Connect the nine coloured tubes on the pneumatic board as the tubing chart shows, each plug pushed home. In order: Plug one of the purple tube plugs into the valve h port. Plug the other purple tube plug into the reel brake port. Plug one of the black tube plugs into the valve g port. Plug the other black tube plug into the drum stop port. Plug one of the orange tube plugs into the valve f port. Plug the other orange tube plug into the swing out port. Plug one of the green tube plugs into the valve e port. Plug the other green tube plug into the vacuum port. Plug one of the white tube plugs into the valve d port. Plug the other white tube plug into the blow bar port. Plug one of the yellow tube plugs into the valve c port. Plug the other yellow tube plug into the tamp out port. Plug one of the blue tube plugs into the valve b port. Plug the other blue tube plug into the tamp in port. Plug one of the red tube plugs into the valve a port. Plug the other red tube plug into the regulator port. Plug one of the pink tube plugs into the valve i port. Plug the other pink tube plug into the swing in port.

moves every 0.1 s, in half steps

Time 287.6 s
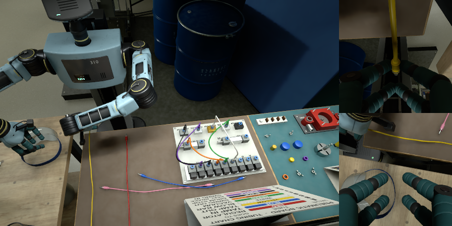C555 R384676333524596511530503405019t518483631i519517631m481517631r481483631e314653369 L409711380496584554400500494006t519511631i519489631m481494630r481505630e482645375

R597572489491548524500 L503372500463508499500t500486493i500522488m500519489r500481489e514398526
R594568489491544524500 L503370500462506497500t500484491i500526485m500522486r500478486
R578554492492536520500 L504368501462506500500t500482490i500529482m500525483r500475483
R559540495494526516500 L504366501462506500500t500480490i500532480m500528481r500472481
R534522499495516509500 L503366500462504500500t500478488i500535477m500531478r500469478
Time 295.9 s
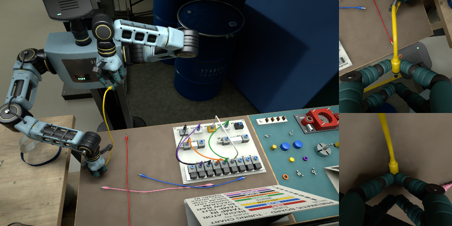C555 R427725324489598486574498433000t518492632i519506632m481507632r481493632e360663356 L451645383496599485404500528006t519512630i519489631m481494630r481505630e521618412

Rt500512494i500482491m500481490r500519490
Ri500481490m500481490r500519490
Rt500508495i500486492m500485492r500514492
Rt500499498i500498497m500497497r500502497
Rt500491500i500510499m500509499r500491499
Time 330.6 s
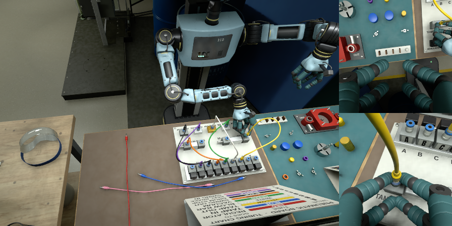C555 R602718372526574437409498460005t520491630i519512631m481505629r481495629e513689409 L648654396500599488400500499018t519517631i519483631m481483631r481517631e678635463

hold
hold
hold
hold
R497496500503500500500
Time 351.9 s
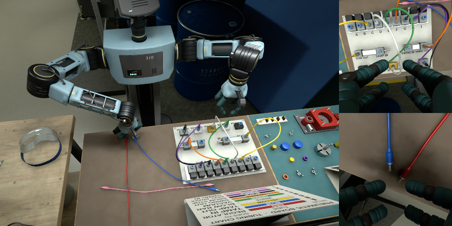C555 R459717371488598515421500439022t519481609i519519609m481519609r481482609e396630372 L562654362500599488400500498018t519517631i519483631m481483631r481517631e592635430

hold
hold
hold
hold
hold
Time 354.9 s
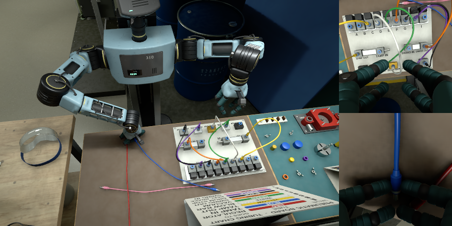C555 R461733372489598515422500438009t519488609i519513609m481508609r481493609e403637368 L562654363500599488400499498018t519517631i519483631m481483631r481517631e592635430

Rt500501499i500499499m500499499r500501499
Rt500503499i500496498m500498497r500502497
hold
hold
R497494500
R496488502
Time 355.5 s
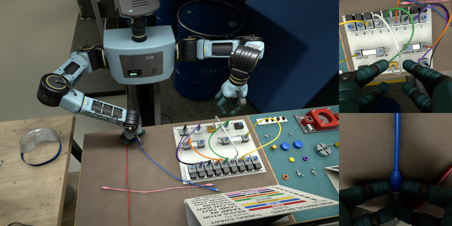C555 R461733372489598515422500438007t519489608i519512608m481507608r481494608e403637368 L562654362500599488400499498018t519517631i519483631m481483631r481517631e592635430

R496480502
R497476503
R497474506500502500500i500497499m500499499r500501499
R498472511499508501500t500501499i500498499m500499500r500501500
R497472524500518503500
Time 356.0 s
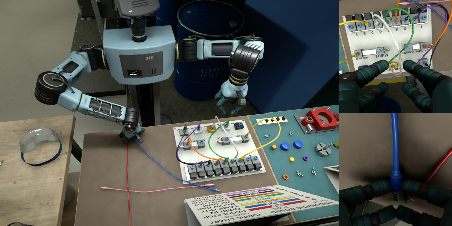C555 R460729373489598515421500439008t519489609i519513609m481507608r481494608e401635369 L562654362500599488400500498018t519517631i519483631m481483631r481517631e592635430

R499472540501528501500
R501478552501538501500
R506488562500546500500
R506498568500550500500e503484506
R509506573501552499500e520470508
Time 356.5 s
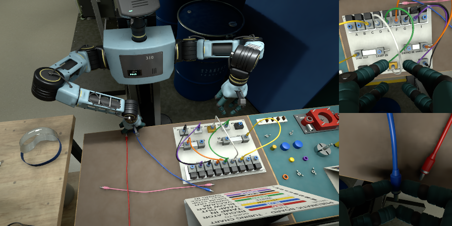C555 R461725381491598517409499458008t519489609i519513609m481507608r481493608e400632370 L562654362500599488400500498018t519517631i519483631m481483631r481517631e592635430

R507510569503548500500e572410531
R505514554503546500500e603386548
R504514520500536500500t500502499i500497499r500502499e590408544
R504514487497526500500i500496498m500498498r500502498
R505516462499514499500t500503499
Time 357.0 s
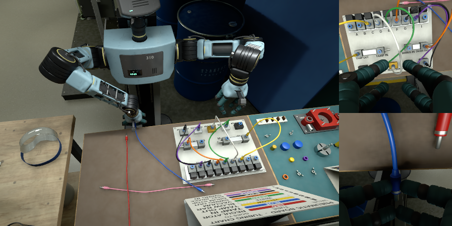C555 R463728391497598520401499489007t519489609i519512609m481507608r481494608e414616377 L563654363500599488400499498018t519517631i519483631m481483631r481517631e592635430

R503518449t500502499i500497498m500499499r500501499
R504520452500502500500i500498499
R504522463
R502520480
R500516492
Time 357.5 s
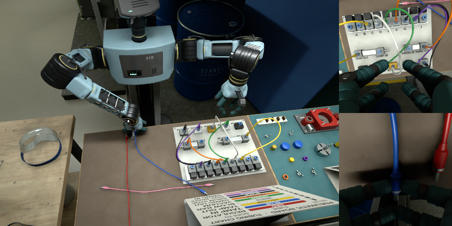C555 R464732383498598520400499492007t519489609i519513609m481507608r481494608e415621374 L562654362500599488400500498018t519517631i519483631m481483631r481517631e592635430

R499510499t500501500i500499500m500499500r500501500
Rt500499500i500501500m500501500r500499500
Rt500496500i500503500m500503500r500497500
Rt500494500i500506500m500506500r500494500
Rt500491500i500509500m500510500r500490500
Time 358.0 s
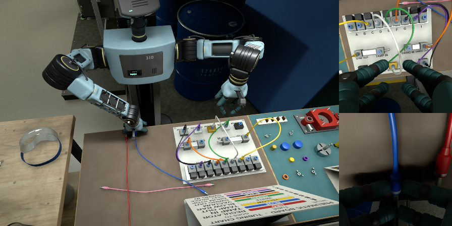C555 R464733382498598519400499492012t519487608i519514608m481510608r481491608e415621374 L562654362500599488400500498018t519517631i519483631m481483631r481517631e592635430

Rt500491501i500509501m500508501r500491501
Rt500493501i500508501m500506501
R499498501i500506501
R499490501t500499501i500500501
R499478501t500501500i500498500m500498499r500502499
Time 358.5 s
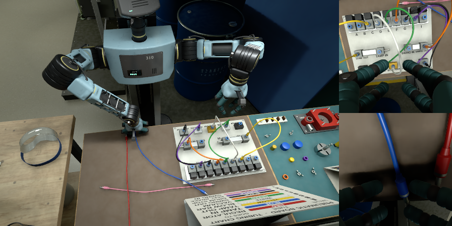C555 R464733382498598519400499492029t519478609i519523609m481518609r481482609e415621374 L562654362500599488400500498018t519517631i519483631m481483631r481517631e592635430

R496456502t500503499i500494498m500496498r500504498
R493434499500496500500t500503499
R484416491500490500500t500500501i500499500m500501500r500499500
R474406478500482500500t500501501i500500501m500503501r500496501
R462398468500472500500i500500502e426474533
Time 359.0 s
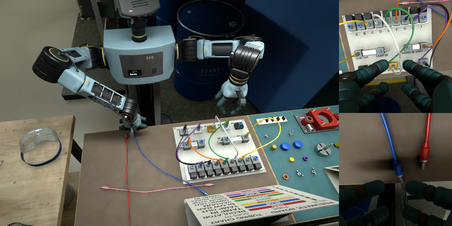C555 R463720381497598519401500487022t519481609i519519608m481517608r481484608e407616378 L562654362500599488400499498018t519517631i519483631m481483631r481517631e592635430

R451396458501464501500m500502501r500498501e425480534
R447394451501458501500e419494529
R445392450501456501500e413520518
R443392447501454501500e417530514
R441394446501454501500
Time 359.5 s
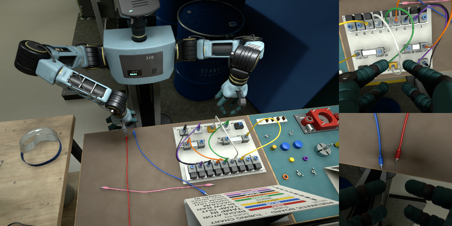C555 R453699371493598518408500461021t519482609i519518609m481518609r481482609e389615383 L562654362500599488400499498018t519517631i519483631m481483631r481517631e592635430

R441396446501456501500
R447402451500460503500
R457420461500466503500
R469440472500476503500
R481464482
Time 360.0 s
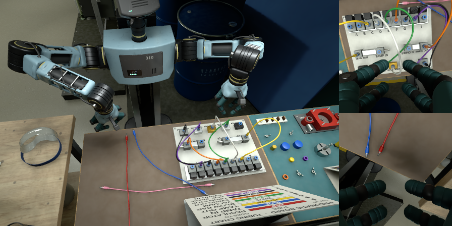C555 R443681362488598515421500439021t519482609i519518609m481518609r481482609e382617387 L562654362500599488400500498018t519517631i519483631m481483631r481517631e592635430

hold
R496494499499496501500
hold
R497500503500498500500
hold
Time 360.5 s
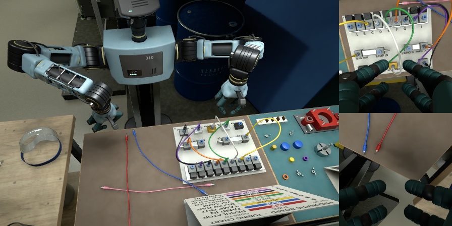C555 R442679360487598515423499436021t519482609i519518609m481518609r481482609e381616387 L562654362500599488400500498018t519517631i519483631m481483631r481517631e592635430

hold
Rt500498503i500502503m500502503r500498503
Rt500488513i500512513m500512513r500488513
Rt500473521i500529521m500529521r500471521
Rt500463518i500540518m500540518r500460518
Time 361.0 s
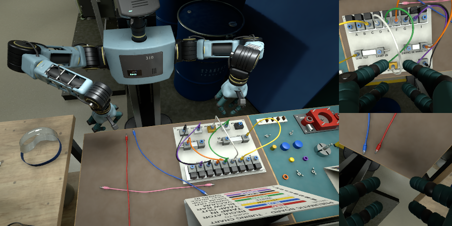C555 R442679360487598515423500436046t518468623i519530622m481530622r481470622e381617387 L562654362500599488400500498018t519517631i519483631m481483631r481517631e592635430

Rt500466508i500534509m500534510r500466510
Ri500519502m500519503r500481503
Rr500493500
Ri500505499m500505499r500496499
Ri500503500r500497499
R496498502499498499500t500512500i500489500m500490499r500510499 L490500502
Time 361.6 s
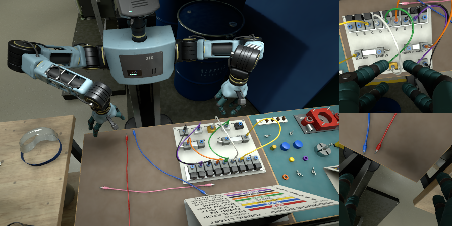C555 R442679360487598515423500436112t519434631i519565631m481565631r481436631e381617387 L562654362500599488400500498018t519517631i519483631m481483631r481517631e592635430

R493498499498492496500i500488500 L475500504503500500500
R486498498498484493500t500511500i500489500m500489500r500511500 L446500505508500500500
R479496494498472487500t500511500i500490500m500489500r500511500 L414502508514500499500
R468496490498464482500t500511500i500489500m500489500r500512500e460522517 L386504506518500501500e458460448
R464496486498456479500t500511500i500490500m500489500r500511500e451526521 L367504509521500500500e448452441
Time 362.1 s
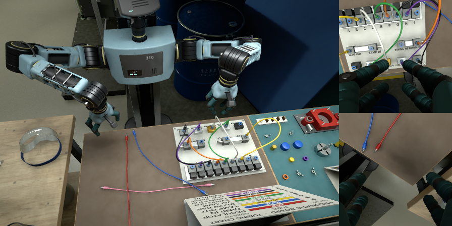C555 R440678359490599513430503429082t519452632i519550632m481550631r481450631e377619389 L553654363500600493400500498018t519517631i519483631m481483631r481517631e589632424

R461496486496454478500t500511500i500490500m500489500r500511500 L359504509521500500500e435444441
R464496486496452478500t500511500i500490500m500489500r500511500 L356504512523500502500e427444438
R464496486496452478500t500511500i500489500m500489500r500512500 L357506510523500502500e418452436
R465496485496452478500t500512500i500489500m500488500r500512500 L357506510523498502500e411462432
R465496485496452478500t500512500i500488500m500488500r500512500 L356508509523498502500e404474431
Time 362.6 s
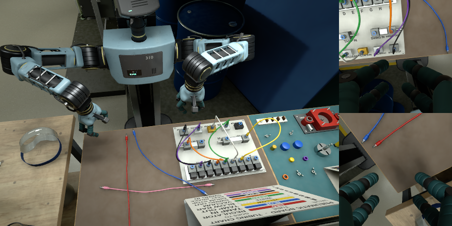C555 R432678356504599510461511409046t519471632i519533632m481532632r481469631e367626393 L523656364500600510400500498018t519517631i519483631m481483631r481517631e574621411

R467496483496452478500t500512499i500487499m500487499r500512499 L356508509523498502500
R468496484498452476500t500506499i500487499m500489499r500506499 L359514509523500502500
R472496486498452476500t500504500i500494500m500494500r500506500 L367526509523500502500
R477498487496452478500t500500501i500498500m500498500r500502500 L383548506521500503500
R484498488496454478500t500504499i500495498m500496499r500505499 L398572504521500503500
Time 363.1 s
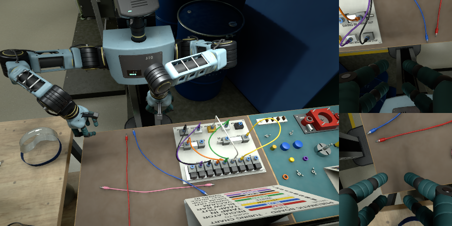C555 R426677352517598511495512401022t519482631i519520631m481519631r481480631e361633397 L495659366500597526400501498018t519517631i519483631m481483631r481517631e554620398

R491500489496454478500t500501500i500497500m500498500r500503500 L414596502520500502500
R497502492496452478500t500504499i500495499m500495499r500504499 L422610502519500503500e437550456
R501502493496452478500t500499500i500500501m500500501r500501500 L426618500519498503500
R503504494496452478500 L429622500517498502500
R504502496496454478500r500499501 L429622500517498502500
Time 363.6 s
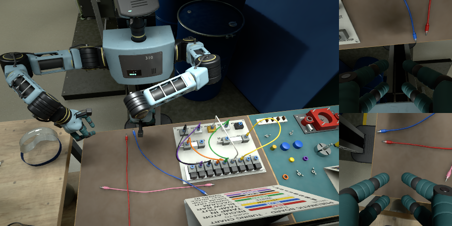C555 R425678350528595517530508405017t519483631i519516631m481517631r481484630e359637397 L478680365499592539400500497018t519517631i519483631m481483631r481517631e541630389

R504502496496454478500i500501500 L432622500517500502500
R504502496496460480500e504502493 L438620503517500502500
R503502497498468485500 L449616505513500501500
R504500498498480490500 L465608509507498501500
L482598511
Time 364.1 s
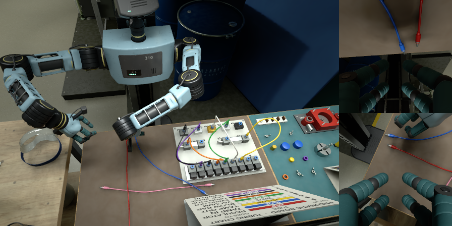C555 R426678349535591523554501416018t519483631i519517631m481517632r481483631e360638395 L466704366499587550400501497018t519517631i519483631m481483631r481517631e527645385

L492582512
L498562511499500501500
L502542510
hold
hold
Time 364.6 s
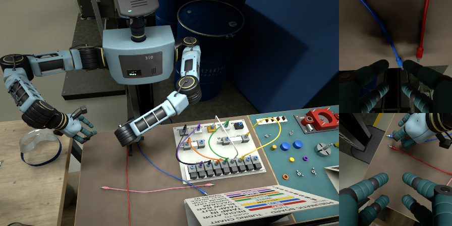C555 R426678349535591524555500417018t519483631i519517631m481517632r481483631e360638395 L465716367499587550400500497018t519517631i519483631m481483631r481517631e527652384

hold
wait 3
R504498504
L504498501
hold
R504500504
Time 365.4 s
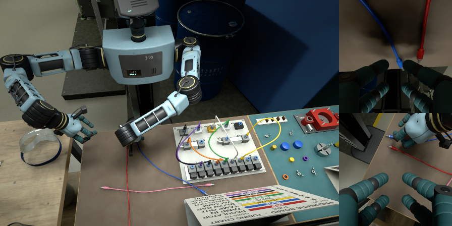C555 R426678349535591524555500417018t519483631i519517631m481517632r481483631e360638395 L465717367499587550400500497018t519517631i519483631m481483631r481517631e527652384

hold
hold
hold
L503500506500496500500
L503500506500490500500
L503500506500480500500
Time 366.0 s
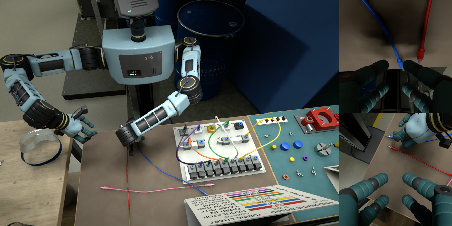C555 R426678349535591524555500417018t519483631i519517631m481517632r481483631e360638395 L465717367498587550400500495018t519517631i519483631m481483631r481517631e528652384

L503498506500470500500
L503498508500464500500
L503498508500462500500
L503498508501468501500
L503498506501476501500
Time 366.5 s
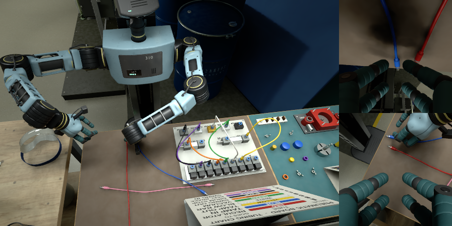C555 R427678349535591524555500417018t519483631i519517631m481517632r481483631e360638395 L465717368487587548404500473018t519517631i519483631m481483631r481517631e535651384

hold
L502500504500494500500
hold
hold
hold
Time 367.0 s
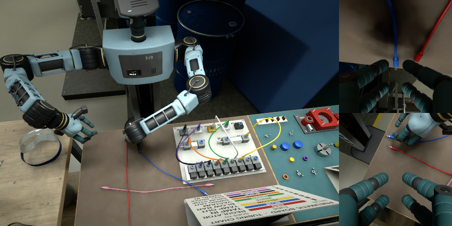C555 R426678349535591524555500417018t519483631i519517631m481517632r481483631e360638395 L465717369484587547406500467018t519517631i519483631m481483631r481517631e536651384

L500516511499498501500t500496500i500505500m500504500r500496500
L498532520499494501500
L494546527500492500500t500496500i500505500m500504500r500496500
L493546529t500496500i500503500m500504500r500496500
L491536527500496500500t500498499i500504498m500503499r500497499
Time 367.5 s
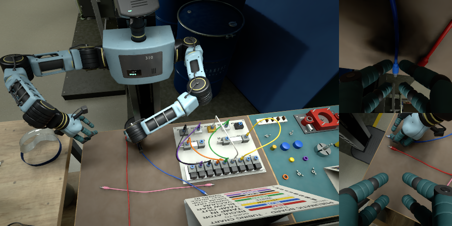C555 R427678349535591524555500417018t519483631i519517631m481517632r481483631e360638395 L464724372482587547407500464007t519512631i519489631m481488631r481512631e537653384

L493522526t500492497i500515494m500513495r500487495
L494510521t500498500i500505499m500504499r500496499
L497504521t500493498i500511496m500510496r500489496
L495500526500504500500t500503501i500496502m500495502r500504502
L497500533500510500500t500502501i500494502m500496502r500504502
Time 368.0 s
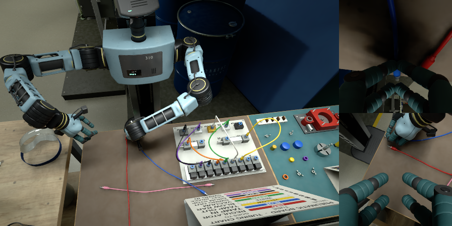C555 R427678349535591524555500417018t519483631i519517631m481517632r481483631e360638395 L463726377482587547407500464000t519510630i519494630m481492629r481507630e538654384

L495498547500520500500i500493502m500497502
L494500557500526500500
L493498558500526500500i500498501
L495498550501522501500
L497498530509514502500i500501500
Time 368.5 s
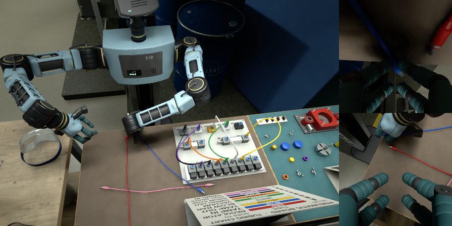C555 R426678349535591524555500417018t519483631i519517631m481517632r481483631e360638395 L461726387489587549402500479006t519511631i519488632m481490631r481510631e536653384

L501498514516508504500t500506500i500495499m500493500r500507500
R501498501 L501498501524502506500t500507500i500494499
L503498497530500506500t500505500
L503498497533500506500
L503498497530500506500
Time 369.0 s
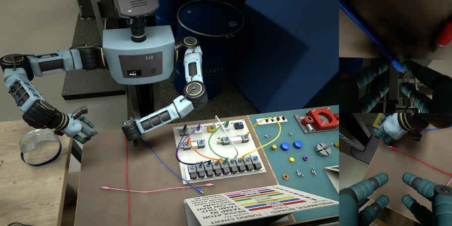C555 R426678349535591524555500417018t519483631i519517631m481517632r481483631e360638395 L461725387488576564402500481018t519517631i519483631m481483631r481517631e534659384

L501498499523500505500
hold
hold
hold
hold
L502502507
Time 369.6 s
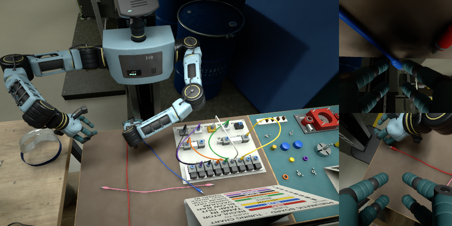C555 R426678349535591524555500417018t519483631i519517631m481517632r481483631e360638395 L461725387486570570402500481018t519517631i519483631m481483631r481517631e533663384

L499504510
L499506513
L498506511
L499506510
hold
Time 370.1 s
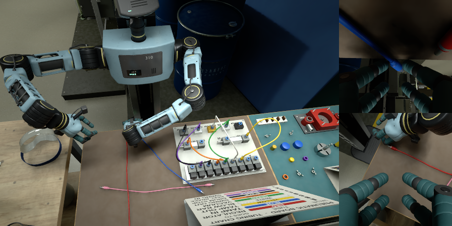C555 R426678349535591524555500417018t519483631i519517631m481517632r481483631e360638395 L461726388486571570402500481018t519517631i519483631m481483631r481517631e533663384

hold
Lt500496500i500504500m500505500r500496500
L501498501
Lt500496500i500504500m500505500r500496500
Lt500495500i500504500m500505500r500496500
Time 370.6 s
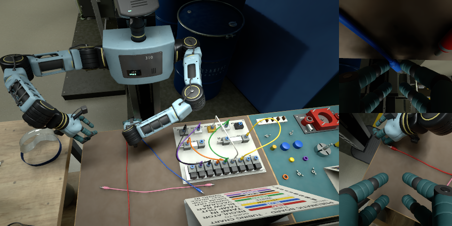C555 R426678349535591524555500417018t519483631i519517631m481517632r481483631e360638395 L461726388486571570402500481012t519514631i519486631m481488631r481513631e533664384

Lt500501500i500499500m500505500r500496500
Lt500501500m500505500r500496500
Lm500505500r500496500
Lm500505500r500496500
Lm500503500r500496500
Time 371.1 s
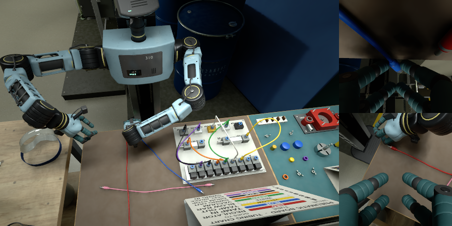C555 R426678349535591524555500417018t519483631i519517631m481517632r481483631e360638395 L461726388486571570402500481013t519514631i519484631m481494631r481508631e533663384

Lt500495498i500506498m500506497r500494497
Lt500489496i500516494m500515492r500485493
Lt500488495i500518492m500518490r500483491
Li500516493
hold
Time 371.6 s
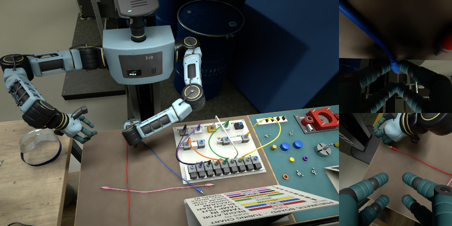C555 R426678349535591524555500417018t519483631i519517631m481517632r481483631e360638395 L461726388486571570402500481007t519511630i519488630m481496631r481506631e533663384

hold
hold
Lt500493497i500511496m500512494r500488494
Lt500495498i500508497m500509495r500491496
Lt500492497i500513495m500514493r500487493
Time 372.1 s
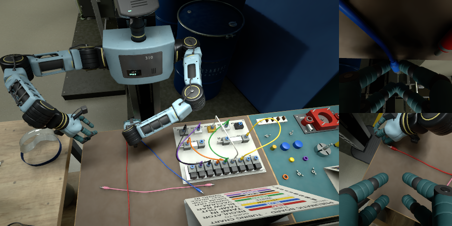C555 R426678349535591524555500417018t519483631i519517631m481517632r481483631e360638395 L461726388486571570402500481007t519511630i519487630m481495631r481506631e533663384

Lt500490496i500516493m500516491r500484492
Lm500517491
hold
hold
L502498504499502499500
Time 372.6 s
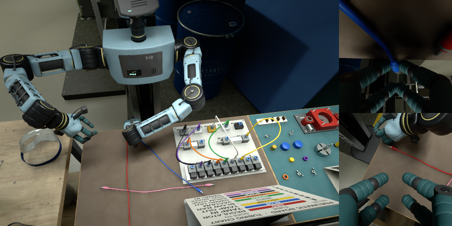C555 R426678349535591524555500417018t519483631i519517631m481517632r481483631e360638395 L461726388486571570402500481007t519511630i519488630m481495631r481506630e533663384

R503500506499504501500 L502492504496504499500
R505502507497512506500 L502482504490508499500
R506504511496522513500 L501464501484512499500
R508506515494532519500 L503446500477516498500
R511508518493540523500 L506424497473518497500
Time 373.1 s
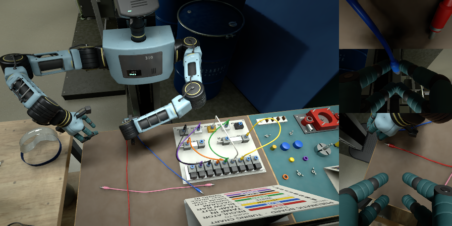C555 R427679350531594517544502410018t519483631i519517631m481517632r481483631e359638396 L461721388492577563401500488007t518511630i519488630m481495631r481506630e533659384

R512510519493546526500 L507406493470518497500e499416501
R514510521493548526500 L508388483470514497500
R515510519493548526500 L509376476472510498500t500489495i500518492m500518490r500482490
R515510519493546526500e510476498 L510368468473508500500t500487494i500521490m500522487r500479488
R515510519491542524500 L511364467473506500500t500484492i500524487m500525484r500476485
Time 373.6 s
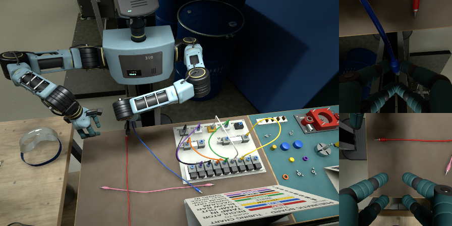C555 R429682353517598505513502401018t519483631i519517631m481517632r481483631e359635397 L462698383498588547400499496006t518511630i519488630m481496630r481506630e534641385

R512508516492534520500 L513362465474504498500t500482491i500527484m500528481r500473482
R509504514495526514500 L511362464474504498500t500480489i500530481m500530478r500470479
R506502508498516509500 L511362464474502498500t500478488i500533479m500533475r500468476
L511362461473502500500e489430530
L513362463473502500500e486432533
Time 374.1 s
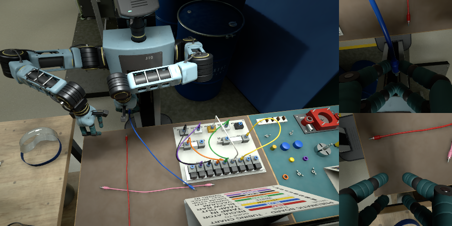C555 R430683355509600500498500400018t519483631i519517631m481517632r481483631e361632396 L465670375499596530400499498005t518510630i519489630m481496630r481506630e534627390

L513362463473504500500e479436535
L513364465474504498500e470440535
L511364464474504498500
L513364463473504500500e455442543
L514368464473504500500e451444547
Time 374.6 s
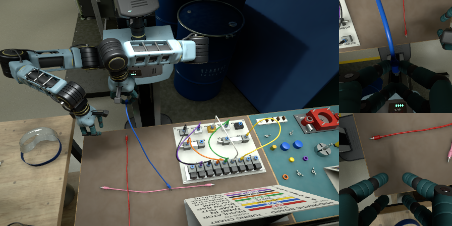C555 R430683355509600500498500400018t519483631i519517631m481517632r481483631e361632396 L467643366500599512400500501005t518510630i519489630m481496630r481506630e529614398

L517386472476504500500e459452544
L520412481476504500500
L528460496480506501500
L539504511483508501500
L554548530489510500500
